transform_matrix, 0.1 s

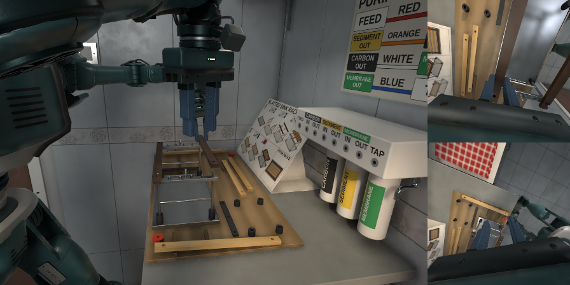R 421 -111 326, 1 0 -100, -78 -63 -1, 38. L 448 291 185, 9 1 -100, -99 -8 -9, 19. Base. Camera 398 -526 432, 11 95 -31, 99 -10 3
right matrix: 0.630 -0.776 0.007 0.421 -0.776 -0.630 0.003 -0.111 0.002 -0.008 -1.000 0.326; gripper: 0.038
left matrix: 0.082 -0.992 0.093 0.448 -0.997 -0.082 0.006 0.291 0.002 -0.093 -0.996 0.185; gripper: 0.019
base: 0.000 0.000 0.000

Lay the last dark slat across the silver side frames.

right matrix: 0.630 -0.777 0.006 0.421 -0.777 -0.630 0.004 -0.111 0.001 -0.007 -1.000 0.326
left matrix: 0.082 -0.991 0.103 0.448 -0.997 -0.081 0.015 0.291 -0.006 -0.104 -0.995 0.185; gripper: 0.000
